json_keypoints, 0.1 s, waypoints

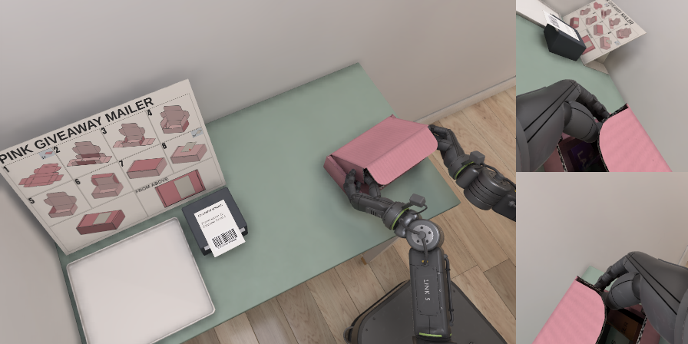R 516 -104 886, 87 46 -17, 42 -88 -21, 1, tips 8 37 103, 17 49 105, 9 53 108, -10 54 103, -21 40 91. L 518 88 886, 87 -47 -17, -44 -88 21, 2, tips 9 -34 102, 16 -47 105, 4 -51 108, -11 -50 103, -20 -40 91. Base. Camera 334 494 1738, 34 -23 -91, -57 -82 0
{"right": {"points": [411.5, -159.1, 907.0, 511.6, -94.8, 888.3, 520.4, -112.9, 884.0], "thumb": [7.6, 37.4, 103.1], "index": [16.6, 48.5, 105.4], "middle": [9.0, 52.6, 108.3], "ring": [-10.2, 53.6, 103.5], "little": [-21.2, 40.1, 90.9]}, "left": {"points": [413.8, 144.1, 905.7, 512.9, 77.9, 887.9, 522.6, 97.4, 883.3], "thumb": [9.2, -34.4, 102.5], "index": [16.1, -47.1, 105.3], "middle": [4.2, -51.3, 108.0], "ring": [-11.3, -49.9, 103.1], "little": [-20.3, -39.5, 90.8]}, "base": [0.0, 0.0, 0.000]}

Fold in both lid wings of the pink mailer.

{"right": {"points": [415.8, -154.5, 902.8, 512.4, -85.4, 883.1, 521.6, -102.5, 878.4], "thumb": [16.9, 67.7, 86.1], "index": [16.6, 29.7, 97.2], "middle": [4.3, 32.6, 99.6], "ring": [-9.9, 45.7, 100.8], "little": [-21.3, 39.5, 91.0]}, "left": {"points": [417.7, 141.4, 899.4, 514.3, 72.0, 880.4, 523.6, 89.1, 875.7], "thumb": [17.1, -61.5, 88.0], "index": [16.5, -28.7, 97.3], "middle": [4.1, -34.6, 100.2], "ring": [-10.4, -42.3, 100.1], "little": [-23.0, -40.2, 91.5]}, "base": [0.0, 0.1, 0.000]}
